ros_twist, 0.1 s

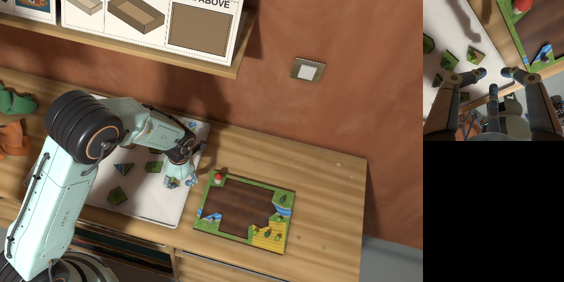R 399 -192 112, 0 0 -100, -89 -47 0, 31, tips 0 -23 147, 21 12 147, -20 12 147. Base. Camera -83 -381 1200, 51 10 -85, 27 -96 4

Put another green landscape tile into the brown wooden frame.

twist: {linear: {x: 0.101, y: 0.191, z: 0.002}, angular: {x: 0.03, y: 0.02, z: -0.06}}
gripper: {position: 0.031}
thumb: {thumb_x: 0.000, thumb_y: 0.000, thumb_z: 0.000}
index: {index_x: 0.000, index_y: 0.000, index_z: 0.000}
middle: {middle_x: 0.000, middle_y: 0.000, middle_z: 0.000}
cmd_vel: {linear: {x: 0.000, y: 0.000}, angular: {z: 0.00}}
